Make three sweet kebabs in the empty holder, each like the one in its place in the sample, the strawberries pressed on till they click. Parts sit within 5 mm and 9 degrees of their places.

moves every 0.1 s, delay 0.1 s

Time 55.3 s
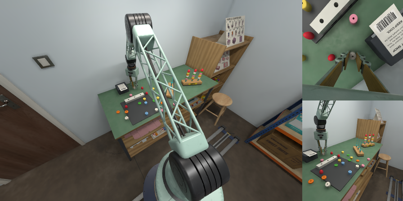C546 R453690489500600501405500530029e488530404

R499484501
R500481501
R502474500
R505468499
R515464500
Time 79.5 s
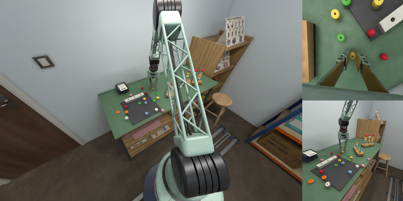C546 R509691484500600501402500521026e521517406

R500491500
R500488500
R500485500
R501482500
R502476500
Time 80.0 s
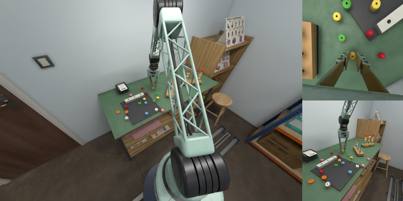C546 R509685483500600501402500521026e521514404

R504469501
R509463503
R514462504
R521464505
R526467506
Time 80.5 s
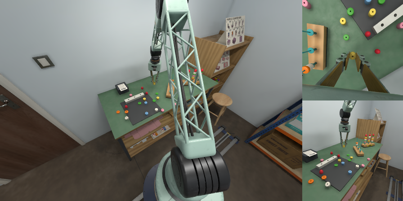C546 R513668484500600501402500521026e525504397

R530470507
R532470506
R531469507
R531470507
R532473507
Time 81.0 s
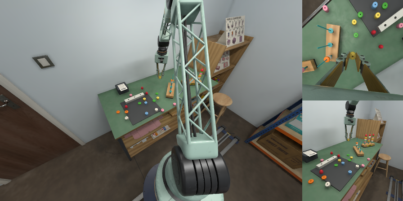C546 R529650488500600501402499521026e535496392

R535474509
R538479509
R540486509
R540494509
R538499509
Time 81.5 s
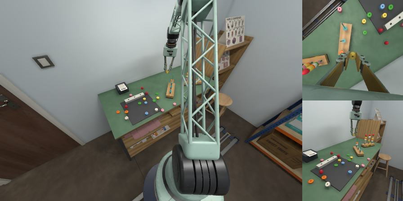C546 R549638493500600501402499521026e546494390

R532505508
R525509505
R515512503
R507513501
R502508500
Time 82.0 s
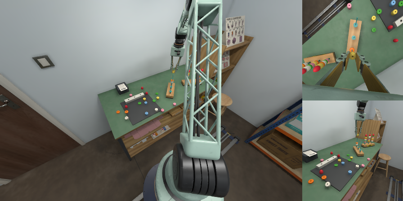C546 R564641496499600500402499521026e554498394

hold
hold
hold
hold
R500501500
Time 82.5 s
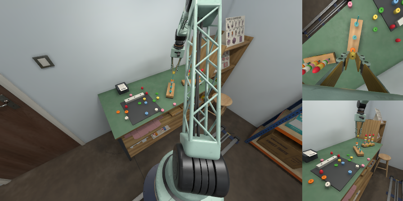C546 R565643496500600501402500521026e555499394

R500503500
R500505500
R499505500
R499504500
R500504500
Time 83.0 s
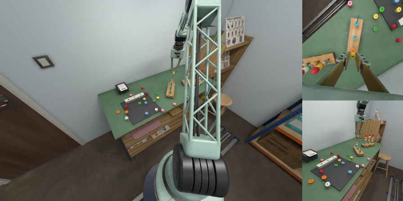C546 R564644496500600501402500521026e555500395

R500504500
R500503499
R500503499
R501504499
R500506500
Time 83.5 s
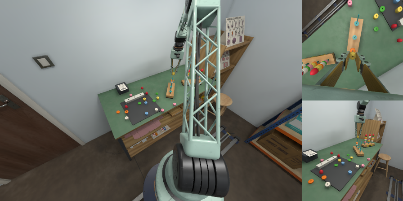C546 R565646496500600501402500521026e555500395

R500506500
hold
hold
R500500500
hold
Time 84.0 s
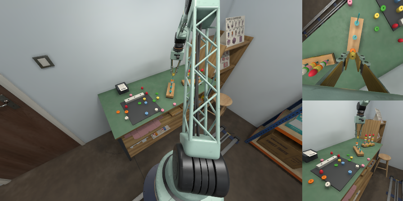C546 R565648496500600501402500521026e555501396

R500501500
R500505500
R500511500
R500519500
R500523500
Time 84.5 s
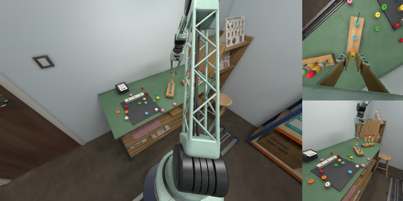C546 R565652496500600500402500521026e555502397

R500524500
R500521500
R500515500
R499510500
R499505500
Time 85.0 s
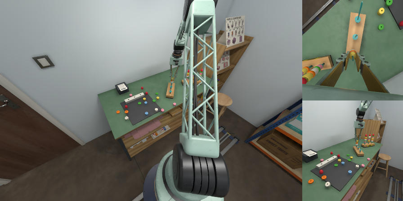C546 R565662496500600500402500521026e555508401

R500502500500500500520
hold
hold
hold
hold
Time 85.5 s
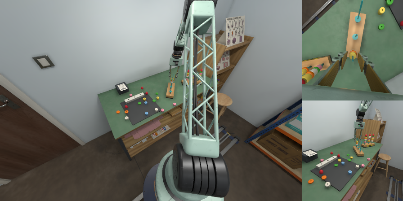C546 R565663496500600500402500521046e555509401

hold
R500497500
R500493500
R500487500
R500482500
R500473500
R500465499
